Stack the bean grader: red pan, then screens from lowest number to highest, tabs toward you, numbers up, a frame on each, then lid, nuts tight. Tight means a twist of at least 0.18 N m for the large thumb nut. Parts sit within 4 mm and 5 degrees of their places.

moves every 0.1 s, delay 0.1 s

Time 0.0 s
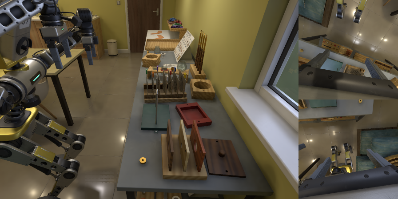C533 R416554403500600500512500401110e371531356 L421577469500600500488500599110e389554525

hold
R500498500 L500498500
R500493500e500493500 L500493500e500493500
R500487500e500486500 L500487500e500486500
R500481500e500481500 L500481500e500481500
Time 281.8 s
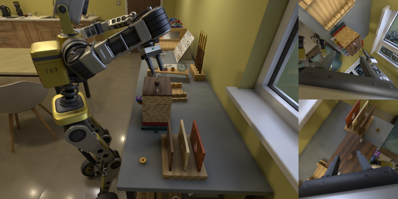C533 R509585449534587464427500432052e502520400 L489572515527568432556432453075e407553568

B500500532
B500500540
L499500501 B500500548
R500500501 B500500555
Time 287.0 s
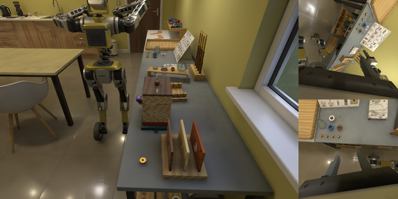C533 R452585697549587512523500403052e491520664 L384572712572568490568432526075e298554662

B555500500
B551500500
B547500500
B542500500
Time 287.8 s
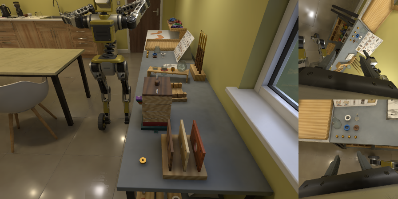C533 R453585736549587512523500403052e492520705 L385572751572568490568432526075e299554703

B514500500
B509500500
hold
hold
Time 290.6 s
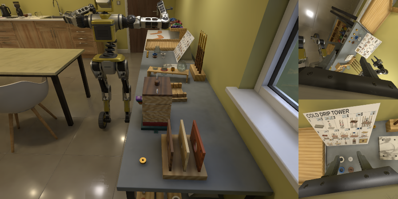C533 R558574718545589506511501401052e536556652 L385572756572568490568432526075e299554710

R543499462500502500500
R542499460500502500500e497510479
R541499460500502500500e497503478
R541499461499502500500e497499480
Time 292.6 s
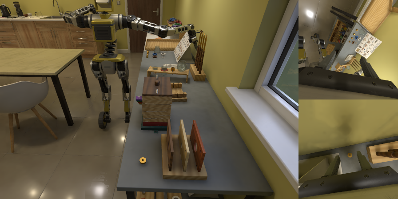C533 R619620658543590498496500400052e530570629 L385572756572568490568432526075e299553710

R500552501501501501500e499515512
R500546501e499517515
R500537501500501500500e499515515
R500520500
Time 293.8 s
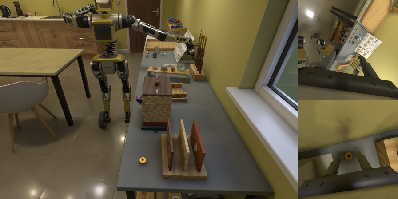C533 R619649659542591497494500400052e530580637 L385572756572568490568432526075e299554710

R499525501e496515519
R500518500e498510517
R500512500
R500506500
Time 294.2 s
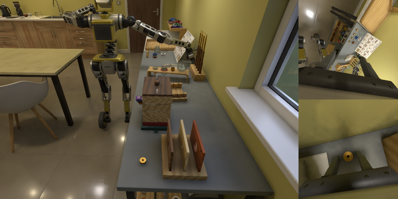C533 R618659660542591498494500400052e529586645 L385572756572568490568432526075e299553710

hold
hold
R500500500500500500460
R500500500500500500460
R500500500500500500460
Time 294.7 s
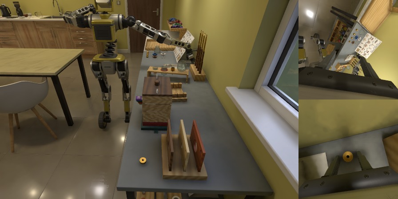C533 R618660660542591497494500400041e529586646 L385572756572568490568432526075e299554710

hold
hold
hold
hold
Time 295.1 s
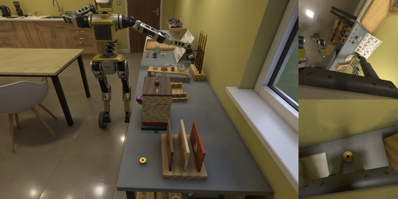C533 R618660660542591497494500400027e529586646 L385572756572568490568432526075e299554710

hold
hold
R500500499
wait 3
R500495500
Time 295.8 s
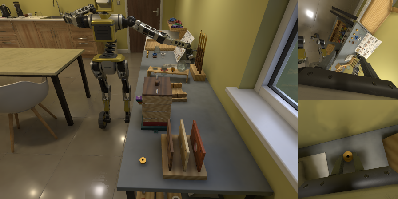C533 R618660659542591497494500400027e529586646 L385572756572568490568432526075e299554710

R499489498
R497484495
R494482492
R491480490
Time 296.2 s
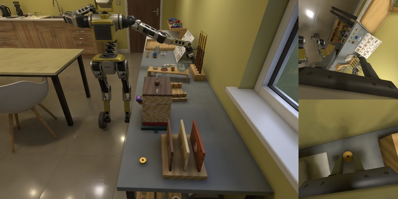C533 R617655658542591497494500400027e528585640 L385572756572568490568432526075e299554710

R491481490
R494488493
hold
hold
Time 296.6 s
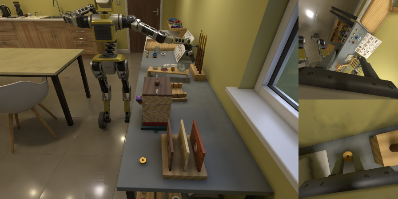C533 R614648655542591497494500400027e526582629 L385572756572568490568432526075e299554710

hold
R500481500500496501500e500495494
R500462500499492502500e502488490
R499450501498490503500e503483490
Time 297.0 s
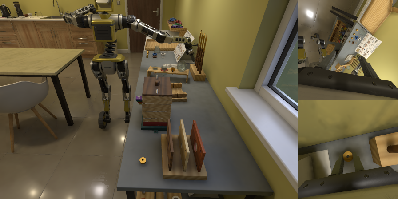C533 R614643655541591499498500400027e526581628 L386572756572568490568432526075e299554710

R498447502498490503500e503480491
R493446505498489503500e502483492
R487448508498489503500e500485491
R477454512499489503500e497491488
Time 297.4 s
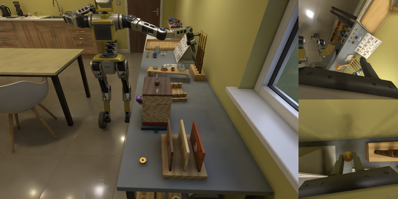C533 R612620656537593503514497401027e527574623 L385572756572568490568432526075e299553710

R467462516499489503500e494496486
R459472519499489503500e492500485
R453480522499489503500e492502486
R450487523499489503500e492505488
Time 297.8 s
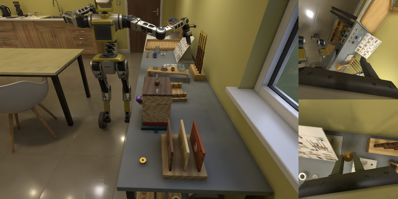C533 R597605663533594507531497405027e525571617 L385572756572568490568432526075e299553710

R449491523499489503500e492504489
R448492524500488503500e494495489
R448491524500488503500e496490490
R449491524500489503500e499486493
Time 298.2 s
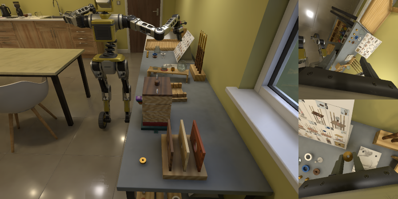C533 R575600674529595511547496412027e521572612 L385572756572568490568432526075e299553710

R449491524500489503500e501490498
R449491525500488502500e503493502
R449490526500488502500e506488505
R449491525500489503500e508486508
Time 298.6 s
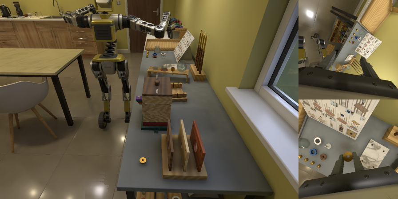C533 R554596684524596515561497421027e521567610 L385572756572568490568432526075e299554710

R449492524501489503500e509493513
R449492524501489502500e511497517
R449491525501488502500e513495523
R448491525501488502500e515494529
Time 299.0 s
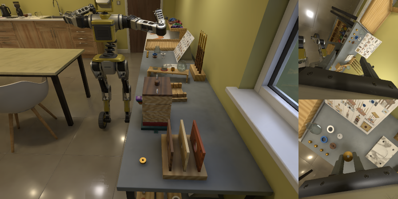C533 R532591695519596519574499433027e525563615 L385572756572568490568432526075e299554710

R448491525501489502500
R448490524501489501500
R448490524501488501500
R449490524502488501500
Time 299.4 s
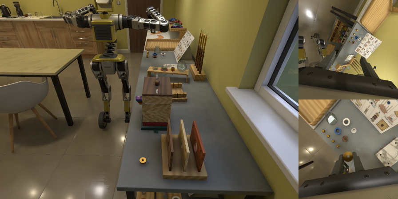C533 R510587705514596523584500446027e532559630 L385572756572568490568432526075e299554710

R449489525502489501500
R449489525502489501500
R449490525502488501500
R450490524502488501500e490479559
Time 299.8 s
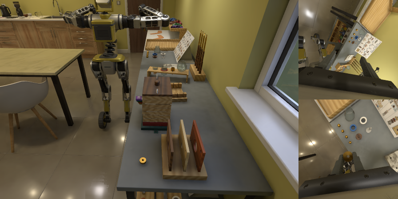C533 R488583716509596528592502462027e536552654 L385572756572569490568432526075e299554710

R450490524502489501500e485475556
R450489524502489501500
R449489524502488500500
R450489524503488500500
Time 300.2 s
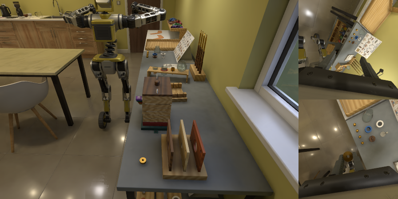C533 R466578727504595531598503478027e530543679 L385572756572569490568432526075e299553710

R450489524503489500500
R450489523503489500500
R450489523503489500500e463485535
R450489524504489500500e462485530
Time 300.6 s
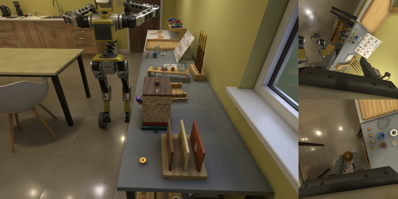C533 R444574738499594535600503495027e516536701 L385572756572569490568432526075e299553710

R450489524504488500500
R450491524504488499500
R450493524504489499500
R455499522503490500500
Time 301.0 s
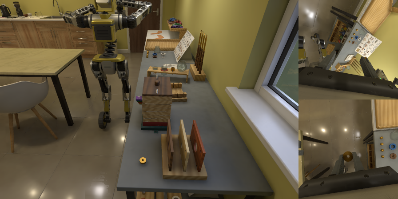C533 R423570748494592539599501512027e498531713 L385572756572569490568432526075e299554710

R462504519503491500500
R479504512
R494501504501498500500
hold
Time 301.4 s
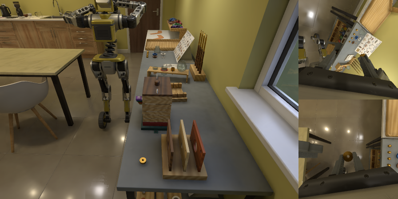C533 R409571755491591541598500522027e485531720 L385572756572568490568432526075e299554710

hold
hold
hold
B498500500
B493500500
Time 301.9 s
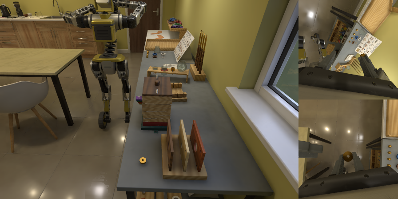C533 R410570755490591541597500523027e485531720 L385572756572568490568432526075e299554710

B485500500
B476500501
R500499499501500500500 B468500501
B462500501
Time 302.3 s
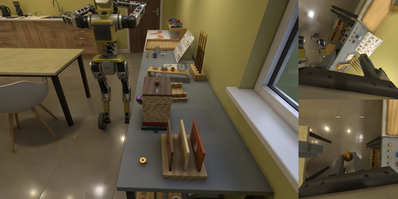C533 R409571749490591540597500523027e485531714 L385572751572568490568432526075e299554704

R500499499 B456500501
B449500501
B444500501
B439500501
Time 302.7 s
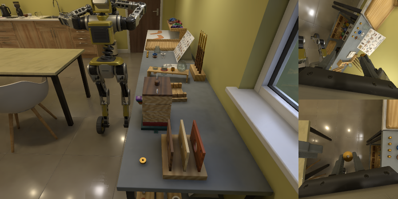C533 R408571730490591541597500523027e484531695 L384572732572568490568432526075e298554685

B436500501
B433500501
B431500502
B429500502
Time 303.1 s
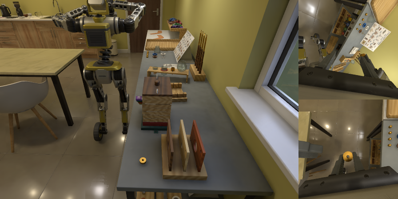C533 R407570702490591541597500523027e483531668 L383572704572568490568432526075e297554657

B429500501
B429500501
B431500502
B433500502
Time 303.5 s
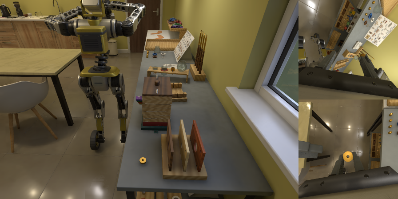C533 R406570671490591541597500524027e482531637 L382572673572568491568432526075e296554625

B437500501
B441500501
B446500501
B451500501
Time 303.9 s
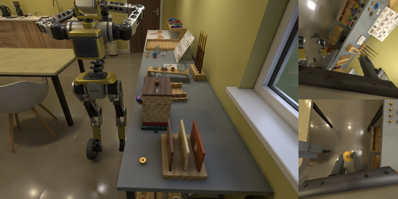C533 R405570643490591541597500524027e481531610 L381572644572568491568432527075e295554597

B458500501
B465499501
B472500500
B479500500
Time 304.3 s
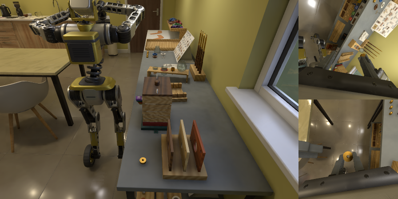C533 R405570624490591541597500524027e481531591 L380572625572568492568432527075e295554578

B487500500
hold
B499500497
B500500492
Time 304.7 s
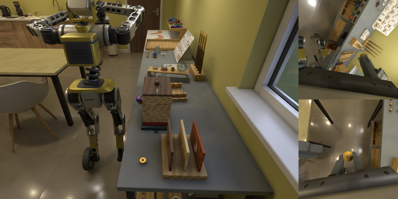C533 R405570618490591541597500524027e481531584 L380572619572568492568432527075e295554572

B500500486
B500500480
B500500474
L501500500 B499500469
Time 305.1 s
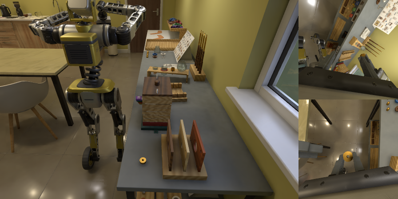C533 R409570618491591541598500521027e484531582 L385572620572568489569432524075e297554576

B499500463
B500500458
R501500500 B500500453
B500500448
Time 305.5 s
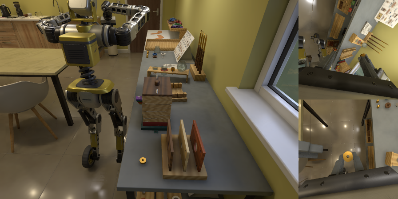C533 R421570617496591542600500510027e492531572 L397572621570568481571432517075e306554587

B500500443
L501500500 B500500439
B500500435
B500500431
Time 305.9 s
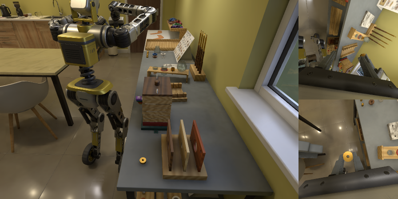C533 R440570612503591542600500493027e502531556 L417572621566568469573432504075e321554602

B500500427
B500500425
B500500422
B500500420
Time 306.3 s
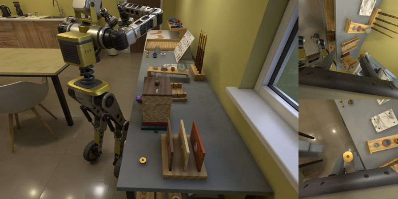C533 R462570601512591540596500471027e510531533 L442572615558568455572432488075e344554618

R501500499500501500500 B500500418
B500500417
B500500415
B500500414
